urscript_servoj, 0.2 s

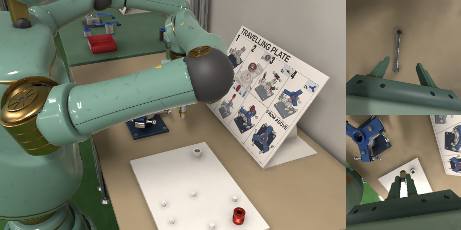R joints 119 28 -100 108 -106 102 -25, 447 -86 156, 1 -1 -100, 95 -31 1, 16. L joints 112 36 -118 60 136 -92 136, 624 332 74, 0 1 -100, -100 3 0, 71. Torso joints 278. Base. Camera 107 -796 640, 33 76 -56, 92 -40 0
servoj([2.0836, 0.4804, -1.7449, 1.8832, -1.8501, 1.7742, -0.4402]) # right
rq_move(218) # right
servoj([1.9530, 0.6217, -2.0559, 1.0516, 2.3781, -1.6104, 2.3751]) # left
rq_move(90) # left
set_torso([0.278])
set_base([0.000, 0.000, 0.0000])

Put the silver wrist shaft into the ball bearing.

servoj([2.0710, 0.3937, -1.7159, 1.8687, -1.8425, 1.7730, -0.3671]) # right
rq_move(233) # right
servoj([1.9942, 0.6838, -2.0498, 1.1452, 2.3774, -1.6361, 2.3543]) # left
rq_move(71) # left
set_base([0.000, 0.000, 0.0001])
